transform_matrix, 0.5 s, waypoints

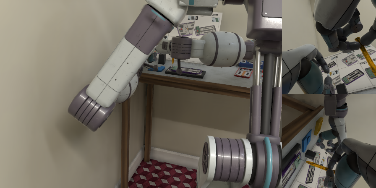R 592 259 943, 92 -34 -19, 35 94 5, 0, tips 25 46 133, 27 68 135, 9 56 79. L 671 354 902, 88 -31 -36, -41 -10 -91, 3, tips 24 -41 133, 27 -75 135, 9 -54 93. Base. Camera -817 214 1254, 92 13 -37, 15 -99 3
right matrix: -0.157 0.350 0.923 0.592 0.112 0.935 -0.335 0.259 -0.981 0.051 -0.186 0.943; gripper: 0.000; thumb: 0.025 0.046 0.133; index: 0.027 0.068 0.135; middle: 0.009 0.056 0.079
left matrix: -0.244 -0.410 0.879 0.671 -0.945 -0.102 -0.310 0.354 0.216 -0.907 -0.363 0.902; gripper: 0.003; thumb: 0.024 -0.041 0.133; index: 0.027 -0.075 0.135; middle: 0.009 -0.054 0.093
base: 0.000 0.000 0.000

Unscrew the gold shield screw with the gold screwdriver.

right matrix: -0.190 0.323 0.927 0.590 0.118 0.945 -0.305 0.260 -0.975 0.052 -0.218 0.944; thumb: 0.026 0.051 0.131; index: 0.028 0.062 0.132; middle: 0.009 0.055 0.080
left thumb: 0.024 -0.042 0.132; middle: 0.009 -0.054 0.092
